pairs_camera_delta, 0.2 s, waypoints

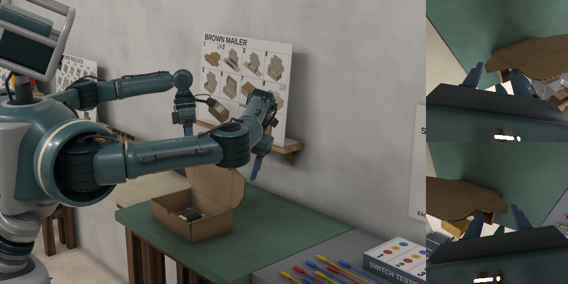R 80 77 1692, -21 87 45, 86 38 -35, 59. L -70 17 1900, 10 99 2, 11 1 -99, 59. Base. Camera 768, -2 -95 -30

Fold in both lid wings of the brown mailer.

R: position x=-5 y=+19 z=+10 rotation rx=+0.0 ry=+0.1 rz=+0.0 grip=-3 | L: position x=+3 y=+21 z=+0 rotation rx=+0.0 ry=-0.4 rz=-0.2 grip=-3 | base forward=+0 left=+0 turn_left=+0.0
